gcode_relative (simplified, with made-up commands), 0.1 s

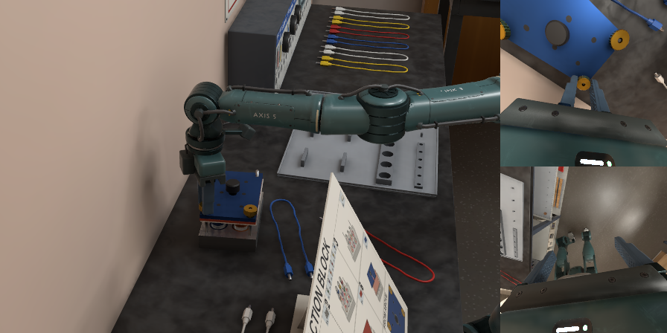R 382 -165 327, 0 0 -100, 0 -100 0, 110. L 221 803 99, 0 1 -100, -100 7 0, 24. Base. Camera -882 1143 889, 79 -31 -52, -35 -94 2

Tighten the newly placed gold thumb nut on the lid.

T2 G91 G1 X0.0 Y0.0 Z0.0 A0.0 B0.0 C3.8 S19.2
